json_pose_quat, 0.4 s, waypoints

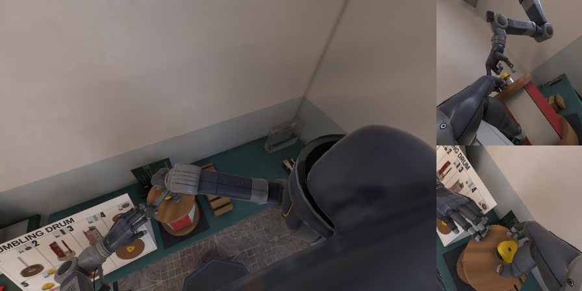R 409 -46 277, 0 -1 -100, 95 32 -1, 72, tips 15 5 124, 24 91 125, 6 93 124, -10 41 61, -21 39 55. L 386 58 194, 14 -79 -59, -10 59 -80, 96, tips 15 12 123, 21 -105 124, 4 -106 125, -12 -107 122, -28 -104 102. Base. Camera 92 -42 887, 50 -34 -79, -56 -83 0
{"right": {"position": [0.409, -0.046, 0.277], "rotation": [0.001, 0.583, 0.812, -0.005], "gripper": 0.072, "thumb": [0.015, 0.005, 0.124], "index": [0.024, 0.091, 0.125], "middle": [0.006, 0.093, 0.124], "ring": [-0.010, 0.041, 0.061], "little": [-0.021, 0.039, 0.055]}, "left": {"position": [0.386, 0.058, 0.194], "rotation": [0.042, -0.075, 0.890, -0.448], "gripper": 0.096, "thumb": [0.015, 0.012, 0.123], "index": [0.021, -0.105, 0.124], "middle": [0.004, -0.106, 0.125], "ring": [-0.012, -0.107, 0.122], "little": [-0.028, -0.104, 0.102]}, "base": [0.000, 0.000, 0.000]}

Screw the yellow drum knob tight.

{"right": {"position": [0.409, -0.048, 0.275], "rotation": [-0.003, 0.212, 0.977, -0.002], "gripper": 0.070, "index": [0.024, 0.090, 0.125], "middle": [0.006, 0.090, 0.125], "ring": [-0.010, 0.041, 0.064], "little": [-0.021, 0.039, 0.059]}, "left": {"position": [0.385, 0.058, 0.187], "rotation": [0.038, -0.078, 0.895, -0.438], "gripper": 0.088, "index": [0.021, -0.091, 0.127], "middle": [0.004, -0.098, 0.126]}}
